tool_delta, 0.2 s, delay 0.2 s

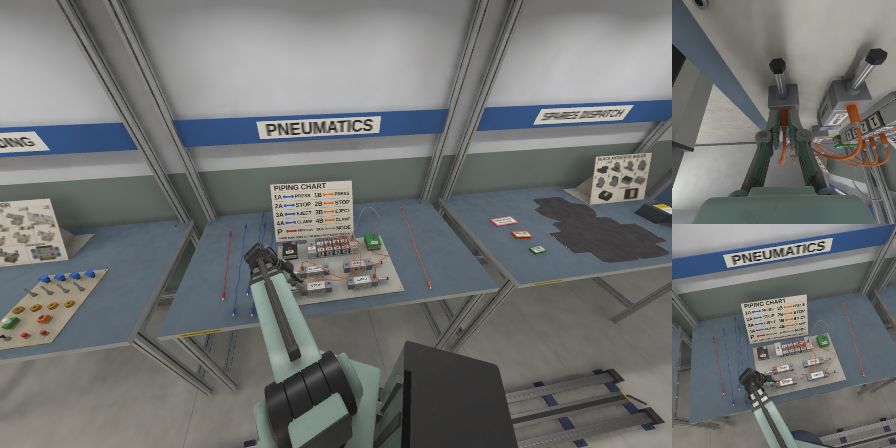R -148 784 543, 56 83 5, -9 0 100, 10. Base. Camera 851, 0 65 76, 100 0 0

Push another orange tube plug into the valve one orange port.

R499499496501499500514 B500500500
